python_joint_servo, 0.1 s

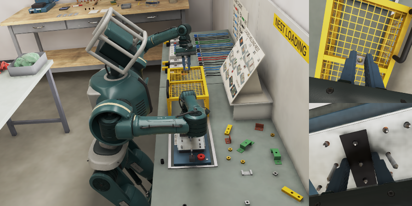R joints 88 -1 -102 99 -94 79 -83, 326 88 52, 0 0 -100, 6 -100 0, 39. L joints 88 95 -64 114 112 -105 -60, 310 415 253, 2 -21 -98, -100 -10 0, 15. Torso joints 380. Base. Camera 381 -1114 986, -15 84 -52, 99 11 -11
right.servo_j([1.534, -0.015, -1.776, 1.728, -1.642, 1.377, -1.446])
right.gripper.move(0.039)
left.servo_j([1.528, 1.664, -1.119, 1.996, 1.947, -1.840, -1.046])
left.gripper.move(0.015)
torso.move(0.380)
base.move(0.000, 0.000, 0.000)

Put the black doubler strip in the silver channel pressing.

right.servo_j([1.529, -0.020, -1.780, 1.723, -1.647, 1.373, -1.444])
right.gripper.move(0.029)
left.servo_j([1.527, 1.664, -1.120, 1.995, 1.947, -1.840, -1.047])
left.gripper.move(0.000)
